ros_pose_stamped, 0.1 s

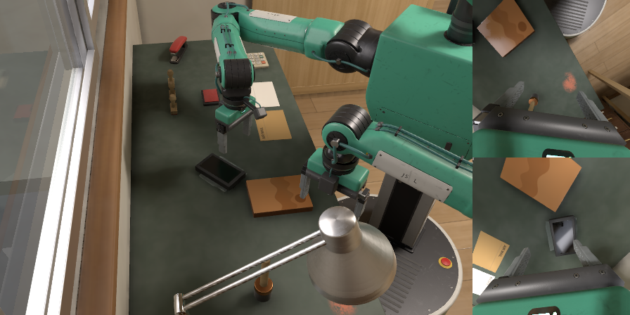R 367 -413 120, 2 0 -100, 100 -7 1, 90. L 495 -74 204, 0 0 -100, 0 100 0, 110. Camera 1124 129 934, -59 -42 -69, -59 81 1
right_pose: {position: {x: 0.3675, y: -0.4132, z: 0.1196}, orientation: {x: 0.730, y: 0.683, z: 0.006, w: 0.005}}
right_gripper: {position: 0.0898}
left_pose: {position: {x: 0.4953, y: -0.0739, z: 0.2040}, orientation: {x: 0.000, y: -1.000, z: -0.001, w: 0.002}}
left_gripper: {position: 0.1100}

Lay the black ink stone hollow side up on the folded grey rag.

right_pose: {position: {x: 0.3608, y: -0.4103, z: 0.1211}, orientation: {x: 0.730, y: 0.683, z: 0.003, w: 0.004}}
left_pose: {position: {x: 0.4952, y: -0.0740, z: 0.2039}, orientation: {x: 0.000, y: -1.000, z: 0.000, w: 0.001}}
